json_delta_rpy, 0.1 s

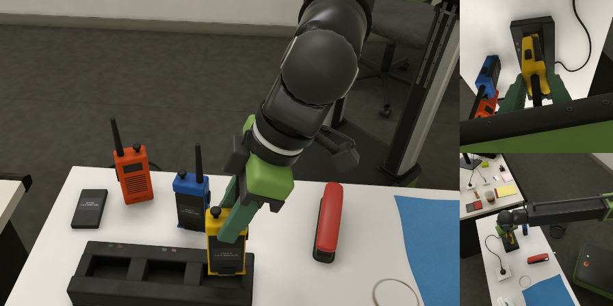R 831 379 978, 27 -22 -94, 63 78 0, 33. Camera 1072 664 1453, -47 -56 -68, -76 64 1

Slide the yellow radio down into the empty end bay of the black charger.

{"arm": {"position": {"x": 0.6, "y": 0.2, "z": 0.2}, "rotation": {"roll": 0.1, "pitch": 0.0, "yaw": -0.5}, "grip": 0.21}}
